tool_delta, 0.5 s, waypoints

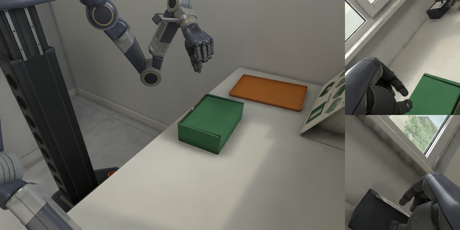R -4 491 49, 59 50 -63, 34 -87 -37, 17, tips 15 24 124, 15 69 126, 6 44 74, -10 40 66, -22 39 60. L 70 334 747, 10 97 -24, -39 26 89, 0, tips 15 -36 125, 16 -57 125, 7 -43 74, -10 -40 66, -21 -39 60. Base. Camera 565, -2 57 82, 100 4 0

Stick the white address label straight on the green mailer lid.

R500508510500500500499t500500500i500500500m500500500l500500500 L500501499500500500501t500500500i500500500m500500499l500500500 B500500500
